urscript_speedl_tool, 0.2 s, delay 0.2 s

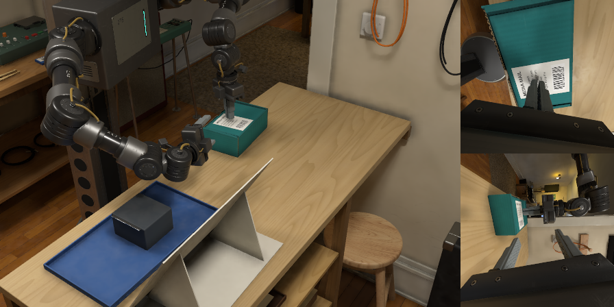R -76 865 1397, 37 7 93, -14 -98 13, 70. L -13 928 1599, 5 100 -2, 62 -5 -78, 3. Base. Camera 1879, -1 56 83, 100 1 0

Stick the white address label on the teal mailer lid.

speedl(in_tool([0.000, 0.000, 0.000, 0.00, 0.00, 0.00]), a=5) # right
rq_move(92) # right
speedl(in_tool([0.001, 0.020, 0.012, 0.08, -0.02, -0.72]), a=5) # left
rq_move(240) # left
set_base([0.000, 0.000, 0.00])
